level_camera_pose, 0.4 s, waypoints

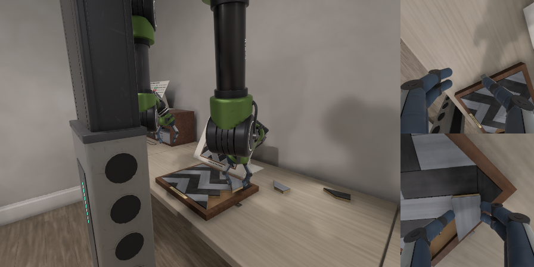R 154 379 749, 1 100 0, 100 -1 -9, 43, tips 0 -30 145, 12 30 146, -12 30 147. L -190 265 1037, -3 100 -1, 100 3 7, 52, tips 0 35 145, 12 -34 146, -12 -34 146. Base. Camera 1235, 0 21 98, 100 1 0
R538595437501600500600499491043t500500500i500500500m500500500 L452566509497600499600503507052t500500500i500500500m500500500 B500500500

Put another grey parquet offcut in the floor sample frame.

R538595437501600500600499491028t500508498i500493498m500492499 Lt500499500
